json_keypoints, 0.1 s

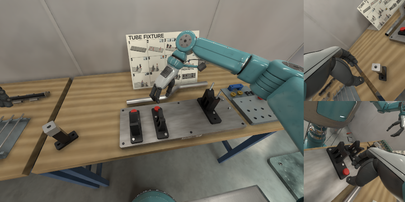R 487 -119 975, 0 -1 -100, -44 90 -1, 38, tips 12 21 124, 21 76 125, 4 73 125. L 396 361 1097, 0 0 -100, -98 17 0, 47, tips 15 -16 125, 24 -77 126, 6 -78 125. Base. Camera 155 -13 1338, 66 -11 -75, -17 -99 0
{"right": {"points": [486.8, -117.6, 1095.4, 500.0, -145.1, 975.8, 474.2, -92.8, 975.1], "thumb": [12.5, 21.4, 124.2], "index": [20.7, 76.2, 125.5], "middle": [3.7, 73.2, 124.8]}, "left": {"points": [396.1, 361.0, 1217.5, 363.6, 366.3, 1097.4, 429.2, 354.8, 1097.6], "thumb": [15.0, -15.9, 124.5], "index": [23.8, -77.4, 125.7], "middle": [6.2, -77.6, 125.1]}, "base": [0.0, 0.0, 0.000]}

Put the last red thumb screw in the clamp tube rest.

{"right": {"points": [485.6, -160.8, 1130.4, 494.4, -190.0, 1010.6, 477.5, -132.4, 1010.3], "thumb": [13.7, 19.3, 124.5], "index": [21.5, 74.2, 125.5], "middle": [3.8, 74.7, 124.9]}, "left": {"points": [395.9, 360.6, 1217.8, 363.2, 366.0, 1097.7, 429.4, 354.4, 1098.0], "thumb": [15.2, -15.1, 124.5], "middle": [6.2, -77.7, 125.1]}}
